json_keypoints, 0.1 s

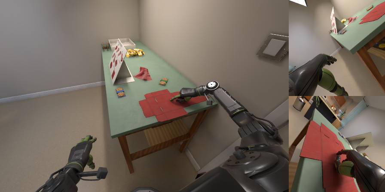R 486 -479 854, 30 13 -94, 53 80 28, 0, tips 33 78 95, 29 111 121, 5 41 64, -10 37 59, -22 37 54. L 373 108 850, 30 -6 -95, -94 18 -30, 96, tips 15 12 123, 21 -106 124, 4 -106 125, -13 -107 122, -28 -104 102. Base. Camera 98 -36 1371, 69 -30 -66, -40 -92 0
{"right": {"points": [449.2, -494.1, 967.7, 480.4, -486.9, 851.7, 491.1, -470.9, 857.2], "thumb": [32.6, 77.7, 94.9], "index": [28.6, 110.7, 120.7], "middle": [5.5, 40.5, 63.7], "ring": [-9.6, 37.3, 59.0], "little": [-21.8, 37.2, 54.1]}, "left": {"points": [337.5, 114.8, 964.8, 318.7, 118.0, 832.9, 427.4, 97.5, 867.9], "thumb": [15.0, 12.0, 123.1], "index": [21.1, -105.7, 124.2], "middle": [4.0, -106.2, 125.3], "ring": [-12.6, -106.9, 121.5], "little": [-28.2, -104.4, 102.2]}, "base": [0.0, 0.0, 0.000]}

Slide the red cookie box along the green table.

{"right": {"points": [448.4, -481.7, 966.6, 478.9, -475.0, 850.3, 489.6, -459.0, 855.7], "thumb": [33.4, 77.5, 95.6], "index": [29.2, 109.4, 121.2], "middle": [5.5, 40.6, 63.6], "ring": [-9.7, 37.0, 59.5], "little": [-21.7, 37.2, 54.0]}, "left": {"points": [337.6, 114.9, 964.8, 318.8, 118.1, 832.9, 427.5, 97.6, 867.9]}, "base": [-0.1, -0.1, 0.000]}
